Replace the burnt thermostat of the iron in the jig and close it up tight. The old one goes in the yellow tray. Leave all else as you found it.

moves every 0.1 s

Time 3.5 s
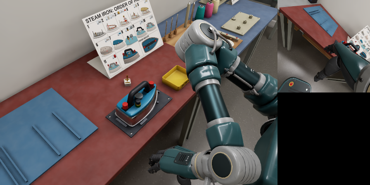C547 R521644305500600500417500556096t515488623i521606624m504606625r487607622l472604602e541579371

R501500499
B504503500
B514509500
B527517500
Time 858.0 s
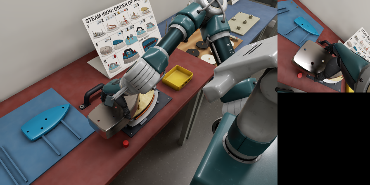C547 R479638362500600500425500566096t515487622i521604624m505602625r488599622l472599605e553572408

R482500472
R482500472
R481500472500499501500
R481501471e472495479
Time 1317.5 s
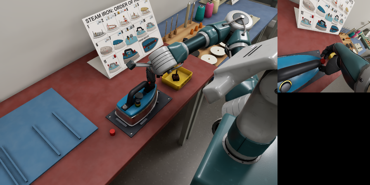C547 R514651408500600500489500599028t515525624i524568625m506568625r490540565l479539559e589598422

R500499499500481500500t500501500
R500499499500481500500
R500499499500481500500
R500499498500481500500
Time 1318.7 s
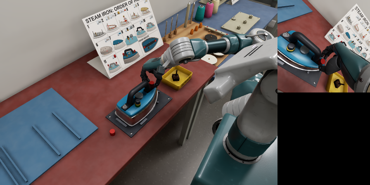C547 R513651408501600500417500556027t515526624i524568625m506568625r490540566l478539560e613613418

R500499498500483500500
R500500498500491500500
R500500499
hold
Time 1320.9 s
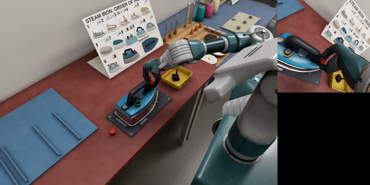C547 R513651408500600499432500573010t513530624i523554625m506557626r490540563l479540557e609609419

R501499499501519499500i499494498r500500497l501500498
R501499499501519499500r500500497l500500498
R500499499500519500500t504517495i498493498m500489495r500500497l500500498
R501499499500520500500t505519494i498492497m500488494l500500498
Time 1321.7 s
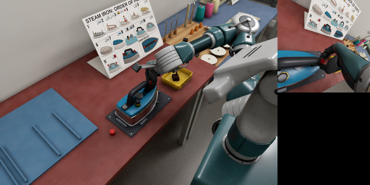C547 R514651408500600500476500597010t513531624i525554625m508557626r490541557l479541552e594599422

R500499498499507500500
R500499498500507500500
R500499498500506500500t507522492m497485492r500502499l500501499
R500499498500508500500
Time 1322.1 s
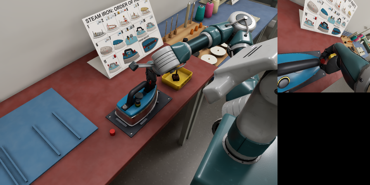C547 R514651408500600500486500599010t512531624i525554625m507557626r490543556l478542551e590598422

R501499498499513500500
R501499499499515500500
R501499499500509500500t508522493
hold
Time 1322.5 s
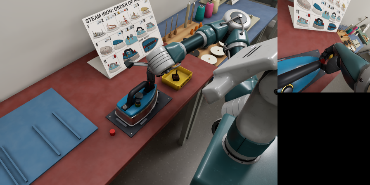C547 R514651408500600500501500600010t513531624i524553625m506557626r490543556l478542551e586596422

hold
hold
Rt509522492i497492497m499484491
hold
hold
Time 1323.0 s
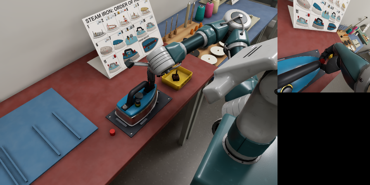C547 R514651408500600500501500600011t515530624i524555625m508557626r490543556l478542551e586596422

hold
Rt504513497i498494498m498491496
Rt500501500i500499500m500499500
Rt500499500i500501500m500501500
Rt501499500i500501500m500502500
R500500498t501498499i500502499m500502499
Rt501498500i500502500m500503500
Rt501494500i500511500m500510500r500499502l500499501
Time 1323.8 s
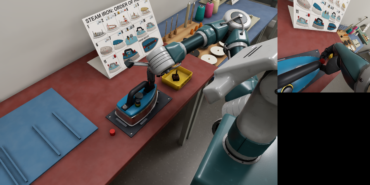C547 R514651408500600500501500600017t514527624i524558625m508560626r490544556l478542550e585596422

Rt501495500m499509499r500499505l500499504
Rt500498500m499505499r500499505l500499504
Rt500502500r500499505l501499505
R500499499500496500500m499500500r500499505l501499504
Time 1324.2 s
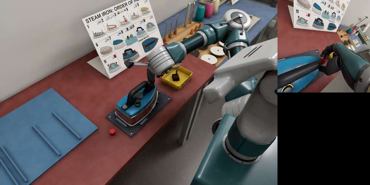C547 R514651408500600500501500600030t515524624i524568626m507568625r490542561l478540555e585596422

R500500499500489500500r500498504l501499504
R500500499501483501500r500499503
R500499499501481501500
R500499499500481500500
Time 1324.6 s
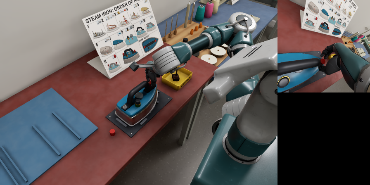C547 R514651408499600500480500598028t515525624i524568626m506568625r490540566l479539559e592599422

R500499499500481500500
R500500498500481500500
R500500498500481500500
R500500498500481500500
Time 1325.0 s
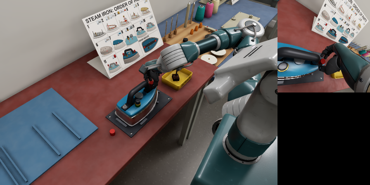C547 R513651408500600500452500588028t515525624i524568626m506568625r490540566l479539559e601604421

R500500499500482501500
R500499499500482501500
R500499498500481500500
R500500498500481500500
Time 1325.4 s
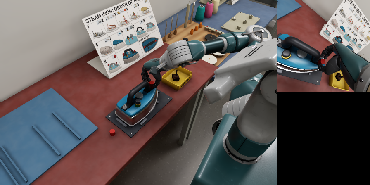C547 R513651408500600500430500571028t515525624i524568626m506568625r490540566l479539559e609610419

R500500498500481500500
R500499498500481501500
R500499499500481501500
R501499499500485500500
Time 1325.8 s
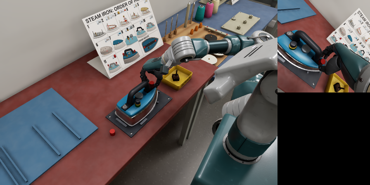C547 R513651408500600500412500548028t515525624i524568626m506568625r490540566l479539559e615614417

R500499499500493500500
hold
hold
hold
Rt500505500i499494500m500495500
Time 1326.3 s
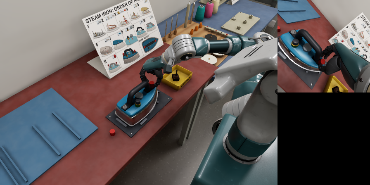C547 R513651408500600500410500543028t515526624i524568626m506568625r490540566l479539559e616615417

hold
Ri500494500m500495500
Rt500499500i500494500m500495500
Ri500494500m500495500
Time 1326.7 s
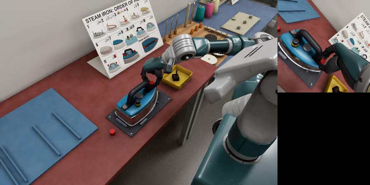C547 R513651408500600500410500543017t515528624i524560626m506561625r490540566l479539559e616615417

Ri500494500m500495500
Ri500494500m500495500
Ri500493500m500495500
R501500498500501500500m500495500
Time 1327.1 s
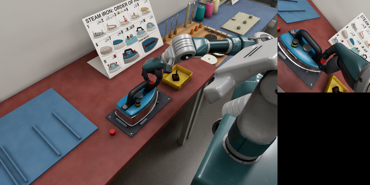C547 R513651408500600500410500543012t515527624i524553626m506555626r490540566l479539559e616615417

R501500498500505500500t500502500
R500499498500508500500t501514497i498492497m500494497r500500499
R500499498500509500500t503527491i496486494m499488493r500500497l500500498
R500500498500509500500t504535485i494482491m499483490
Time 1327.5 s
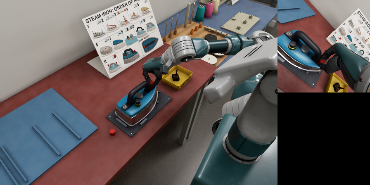C547 R513651408500600500415500553004t514533624i525550625m505553625r490540564l478540558e614614417

R500500499500509500500t504530488i495484493m499485492r500500497l501500497
R500500499500509500500t504525490i495487494m500487493r500500497
R500500499500510500500t505523491r500500497l501501498
R500500499500510500500m500487494r500500497l500501498e496493501
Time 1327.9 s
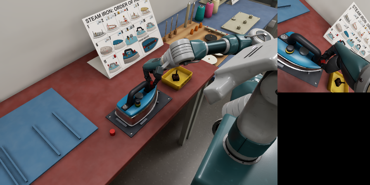C547 R513651408499600500423499564003t511534623i522550626m503553625r490540561l479540555e611612418

R501500500499509500500t507525490i497485493m502486493r500500497l500500498
R501500500499509500500t508529488i496484493m501485492l500500498
R501500499500510499500t508525490i497485494r500501497l500501498
R501500499500510499500t509529488i496485494m498481489l500501498
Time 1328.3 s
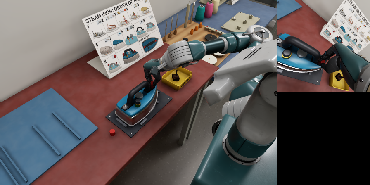C547 R514651408500600501433499575000t511536623i525548625m503550624r491541557l478541552e609609419

R500500500500509500500t508532486i493485493m501482490
R498501501499509501500i493485492r499501499l500501499
R497504502499509500500i490479490m500492496
R497505506499510500500t504518491i493484492m500499500r499502499
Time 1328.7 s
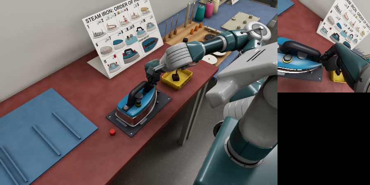C547 R514650406500600501443499583000t513549619i523545624m505536617r490542556l478542551e605606420

R498505507499510500500i495485493m500499501
R498505506500510500500m500499500r500501500
R497505506500510500500
R498505507500510501500
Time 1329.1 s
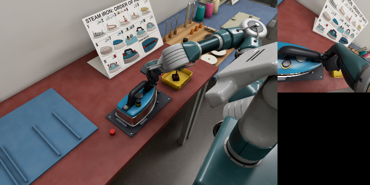C547 R514650406500600500455500589000t513549618i523544624m505535617r490543556l478542551e600603421

R498505506500510501500
R498505506501509500500
R498505506500507500500
R499505507500505501500
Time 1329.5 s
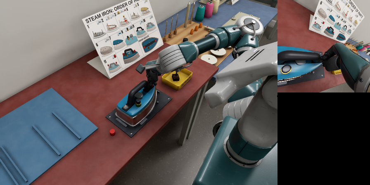C547 R514650406500600500465500594000t512550618i522543623m505535617r490543556l478542551e597601422

R499505507500504501500
R499505506501504500500
R499505507501504500500
R499505507500505500500
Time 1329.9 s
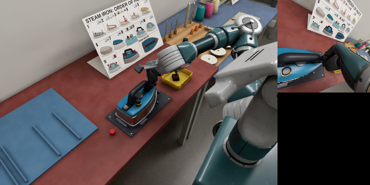C547 R514650406500600500470500595000t512550618i522543623m505535617r490543556l478542551e595601422

R499505507500508500500
R499505507500510500500
R499505506500510501500
R499505506500510501500
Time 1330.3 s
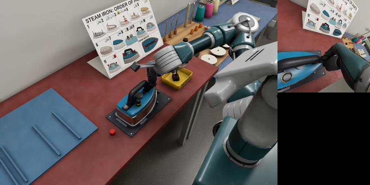C547 R514650406500600500482500598000t513550618i522542623m505535617r490543556l478542551e592599422

R499505506500510500500
R499505506500510500500
R499505506501510500500
R500505507501508500500i497491495m500501500
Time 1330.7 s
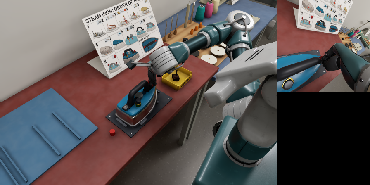C547 R514650407500600501496499600000t513549619i520538620m505535617r490543556l478542551e587597422

R499506505500505500500m500499500
Ri498494497
R499501501500500500500
hold
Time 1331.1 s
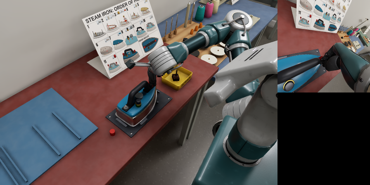C547 R514650406500600500498500600000t512549619i520537620m505535617r490543556l478542551e586596422

hold
Rt506518491
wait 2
Rt505512494i499497498m500502501
R499500502t505508496i500499499m500504502
R499498502t504506498i501500500m500505503
